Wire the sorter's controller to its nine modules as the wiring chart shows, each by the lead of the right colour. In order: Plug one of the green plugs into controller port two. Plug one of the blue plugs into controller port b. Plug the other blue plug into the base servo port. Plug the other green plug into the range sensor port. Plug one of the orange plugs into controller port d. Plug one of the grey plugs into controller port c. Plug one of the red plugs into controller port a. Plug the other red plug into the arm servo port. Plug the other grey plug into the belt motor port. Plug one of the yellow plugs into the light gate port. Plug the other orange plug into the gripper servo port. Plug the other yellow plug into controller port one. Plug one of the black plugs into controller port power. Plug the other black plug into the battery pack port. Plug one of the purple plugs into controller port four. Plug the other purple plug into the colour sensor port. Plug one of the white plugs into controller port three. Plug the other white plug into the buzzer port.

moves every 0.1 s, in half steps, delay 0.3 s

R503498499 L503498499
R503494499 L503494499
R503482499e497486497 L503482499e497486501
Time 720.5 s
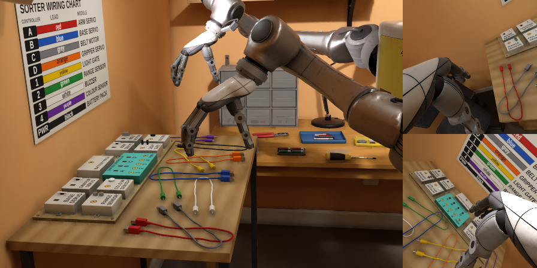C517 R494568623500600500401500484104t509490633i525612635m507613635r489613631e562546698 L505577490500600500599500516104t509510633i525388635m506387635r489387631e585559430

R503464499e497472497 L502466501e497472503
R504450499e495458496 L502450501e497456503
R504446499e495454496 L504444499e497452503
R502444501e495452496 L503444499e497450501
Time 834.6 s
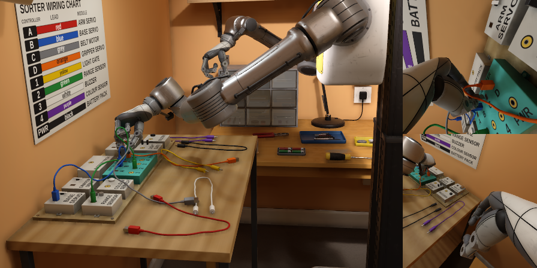C517 R512586728506594466401500483010t517532622i518570623m506547580r489544571e612578763 L436617612483572432598505481001t517461634i517438636m507451567r489453560e505572560

Lt502478492
Lt502478492
Lt502478492
Lt502478492
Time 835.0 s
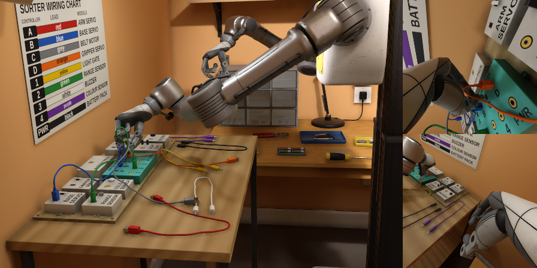C517 R512586728506594466401500483010t517532622i518570623m506547580r489544571e612578763 L436617612483572432598505481001t517461634i517438636m507451567r489454560e505572560

Lt502478492
Lt502478492
Lt502478492
L503498499500504500500t502478492
L504500501498508499500t502478492
L504502501498510499500t502478492
L503504499498506499500t502478492
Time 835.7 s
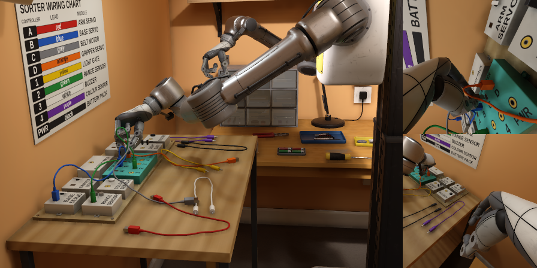C517 R512586728506594466401500483010t517532622i518570623m506547580r489544571e612578763 L436617612483572433598505481001t517461634i517438636m507451567r489454560e505572560

L501506496t502478492
L501508498t502478492e498498506
L503508499t502478492e498498506
Lt502478492
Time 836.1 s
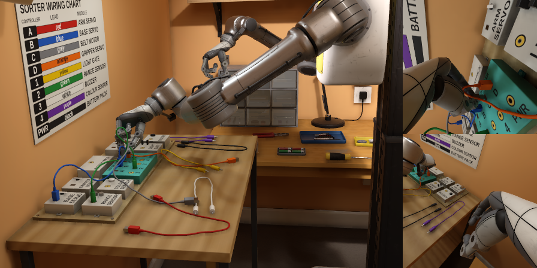C517 R512586728506594466401500483010t517532622i518570623m506547580r489544571e612578763 L437617613480571433597504476001t517461634i517438636m507451567r489454560e505572559

Lt502478492
Lt503474489i506528487
Lt503470486i506533484
L501502498t505464482i508538479
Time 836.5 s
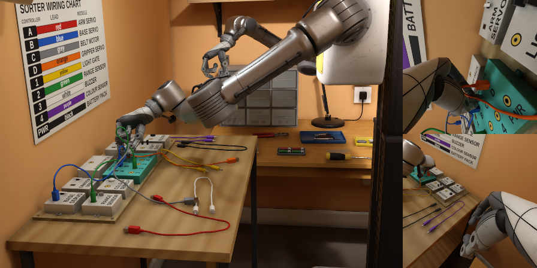C517 R512586729506594466401500483010t517532622i518570623m506547580r489544571e612577763 L436619613480571432597504476001t517461634i517438636m507451567r489454560e505572559

L501506498t505460479i509542476
L503512499t506457476i510545472
L501520496t506457476
L500522494t506458476
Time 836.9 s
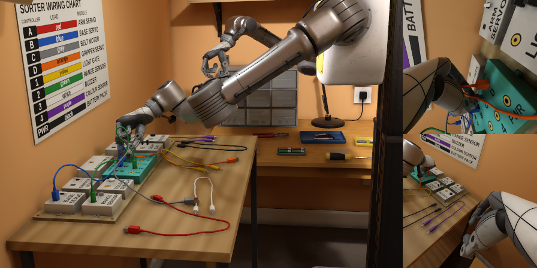C517 R512586728506594466401500483010t517532622i518570623m506547580r489544571e612578763 L436619613480571432597504476000t517460634i517438636m507451567r489454560e505572559

L501520492t506458476
L501520492t506458476
Lt506458476i510546471
L499512496t506458476
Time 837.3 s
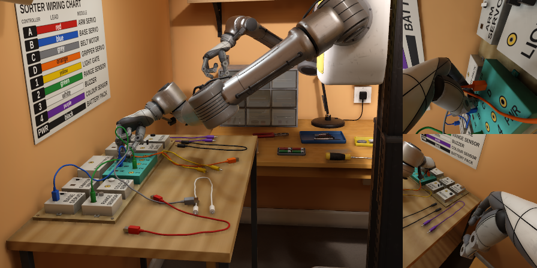C517 R512585728506594466401500483010t517532622i518570623m506547580r489544571e611577763 L436621613480571432597505476000t517460634i517438636m507451567r489454560e505572560

Lt506458476
Lt506458476
Lt506458476i510545473
Lt504464482i508540478m500501502r500500502
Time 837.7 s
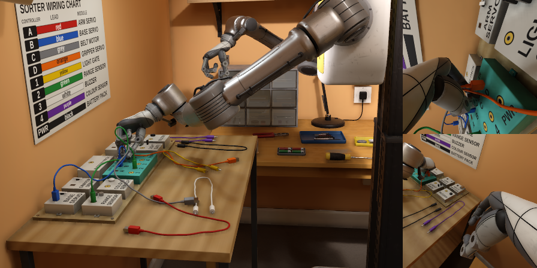C517 R512586728506594466401500483010t517532622i518570623m506547580r489544571e611578763 L437622613480571433597504476000t517459634i517438636m507451567r489454560e505573560

Lt501485493i504519491m499501504r501501505
Lt499505500i500497499m499501507r501503510
Lt499510500i499491499m500502510
Lt498510501i497490500m500501509r500501506
Lt498509501i498492500m500500508
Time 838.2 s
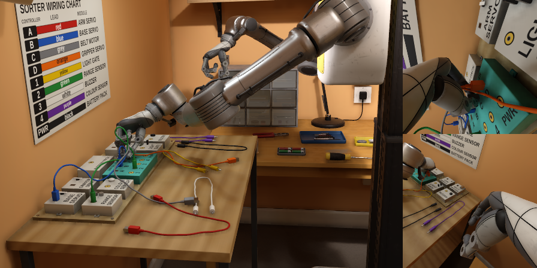C517 R512586729506594466401500483010t517532622i518570623m506547580r489544571e611578763 L436622613480571433597504476000t517461634i518438636m507452570r489454563e505573560

Lt498508501i499498500m500500506
Lt499507501
L505486504i500501500
L508466515m499500501
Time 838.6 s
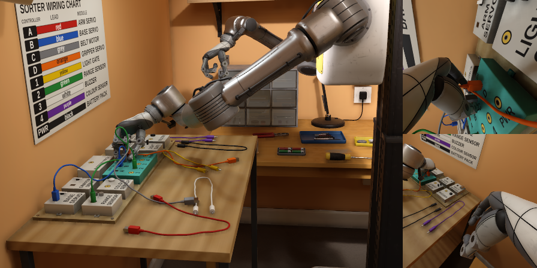C517 R512586729506594466401500483010t517532622i518570623m506547580r489544571e611578763 L436623613480571433597504476012t515469634i516428635m507453581r489456571e506573560

L507432523t500499500
L510404522t500496500e477462512
L516394501503498499500m500500498e478458491
L526400471509494499500e486468466
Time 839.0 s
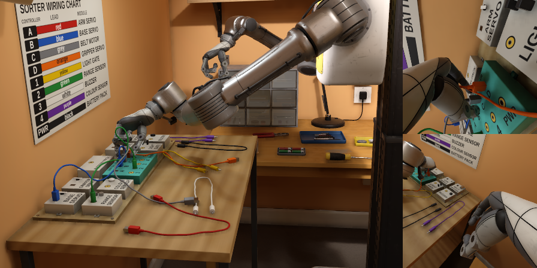C517 R511586728506594466401500483010t517532622i518570623m506547580r489544571e611578763 L437619615480571433597504476017t514474634i516429635m507453584r489456571e505573560

L534426442521486494500t500499500m500500498e501490439
L537454419534478492500m500500498e519510422
L540480410542472493500e535526412
L541490406544470493500
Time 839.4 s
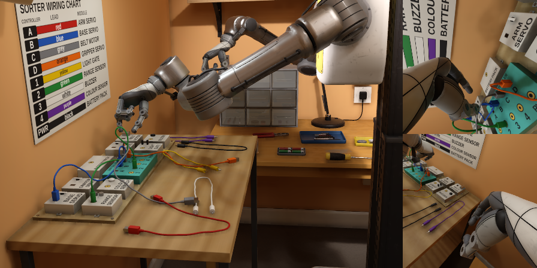C517 R512586729506594466401500483010t517532622i518570623m506547580r489544571e612577763 L441599614482574436597505478013t515470634i516429635m506453582r489456571e502566557

L543496407544470495500
L543496407545470498500
L544498405546470502500
L544498405545472504500
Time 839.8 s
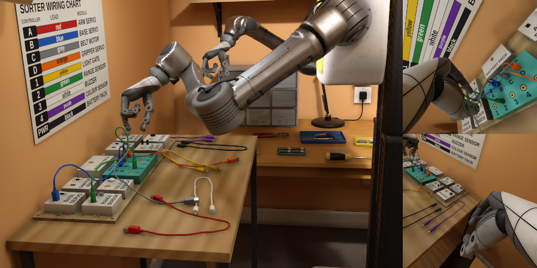C517 R512586728506594466401500483010t517532622i518570623m506547580r489544571e612577763 L449595597495591459600504497013t515470635i516429635m507453581r489456571e508570539

L546500405544472506500
L547500406544470508500e603530418
L547502408542470512500e614528421
L546504410542472514500
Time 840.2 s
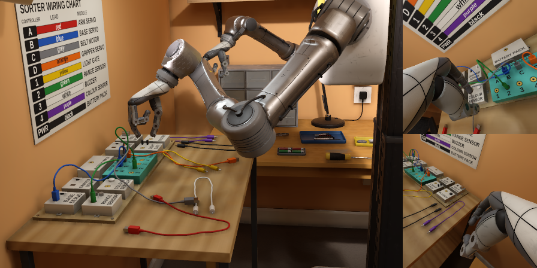C517 R512586728506594466401500483010t517532622i518570623m506547580r489544571e612578763 L458595580499600490598503518013t515470635i516429635m507453581r489456571e524578520

L547514412541472516500
L549524413541472517500
L548538419540470519500
L546550424539470523500
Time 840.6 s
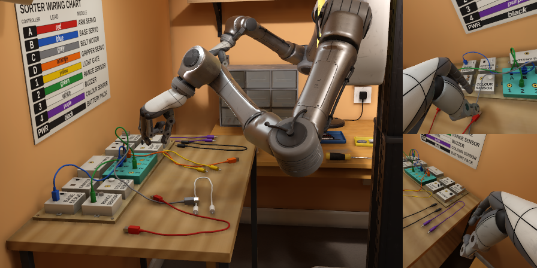C517 R512585728506594466401500483010t517532622i518570623m506547580r489544571e611578763 L467596562489597521592502538013t515470635i516429635m507453581r489456571e548585504

L540560435536472524500
L534564448532474523500
L526560460525476521500
L520550471519482519500
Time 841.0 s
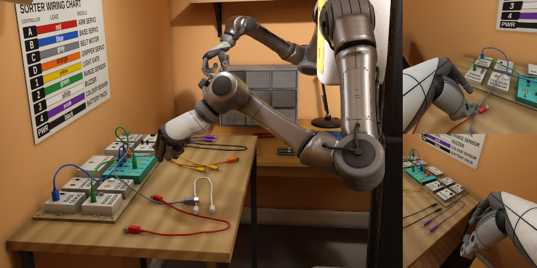C517 R512585728506594466401500483010t517532622i518570623m506547580r489544571e611578763 L476603547470585543583501556013t515470634i516429635m507453581r489456571e580593500

L514534483513488513500
hold
hold
hold
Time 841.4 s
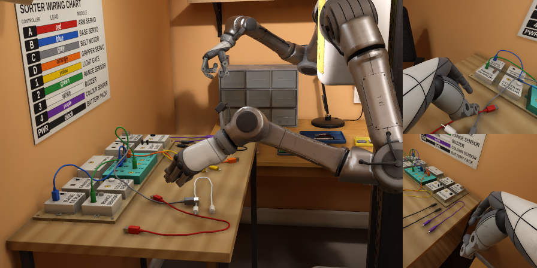C517 R512586728506594466401500483010t517532622i518570623m506547580r489544571e611578763 L480614539453572551574500568013t515470634i516429635m507453581r489456571e604602511

hold
hold
L502500501
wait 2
L477500526t500498500
